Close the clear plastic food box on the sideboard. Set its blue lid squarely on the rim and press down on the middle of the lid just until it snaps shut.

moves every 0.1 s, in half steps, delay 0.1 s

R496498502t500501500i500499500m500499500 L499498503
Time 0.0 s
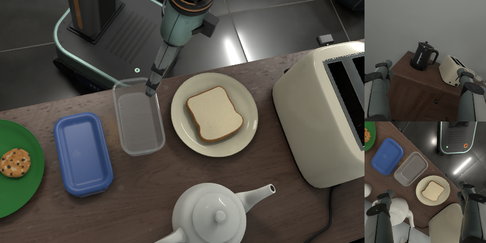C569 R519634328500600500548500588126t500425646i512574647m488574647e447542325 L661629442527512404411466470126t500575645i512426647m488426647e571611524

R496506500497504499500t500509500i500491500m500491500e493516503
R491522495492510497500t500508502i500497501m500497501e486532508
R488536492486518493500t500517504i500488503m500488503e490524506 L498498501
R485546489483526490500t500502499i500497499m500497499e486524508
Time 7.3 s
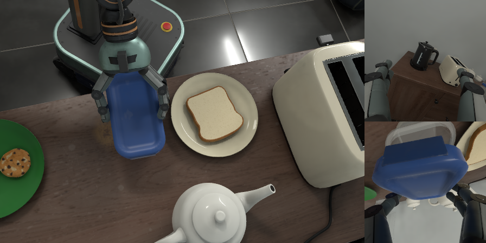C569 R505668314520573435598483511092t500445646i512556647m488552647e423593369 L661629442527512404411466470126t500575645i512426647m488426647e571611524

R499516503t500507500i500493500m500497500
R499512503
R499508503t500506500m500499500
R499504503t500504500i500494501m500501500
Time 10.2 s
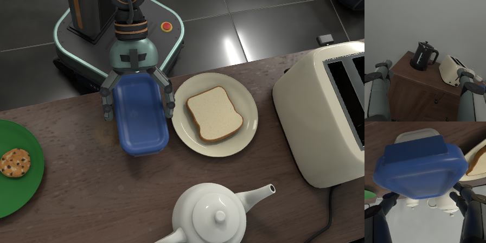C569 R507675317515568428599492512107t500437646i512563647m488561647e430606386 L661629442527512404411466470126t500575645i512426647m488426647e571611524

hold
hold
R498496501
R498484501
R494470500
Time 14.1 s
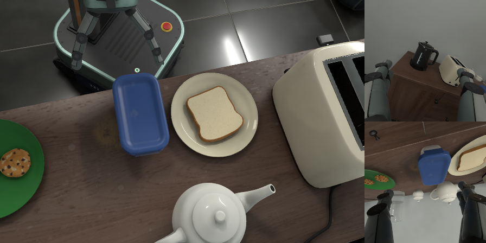C569 R496652333514576436599493513126t500425646i512574647m488574647e414579367 L661629442527512404411466470126t500575645i512426647m488426647e571611524

hold
hold
hold
hold
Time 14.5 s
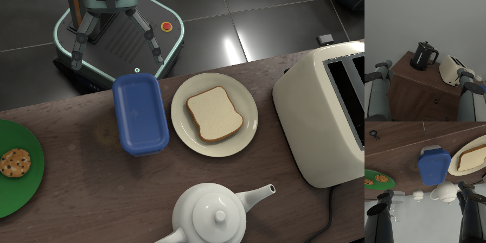C569 R496652333514576436599493513126t500425646i512574647m488574647e414579367 L661629442527512404411466470126t500575645i512426647m488426647e571611524

done
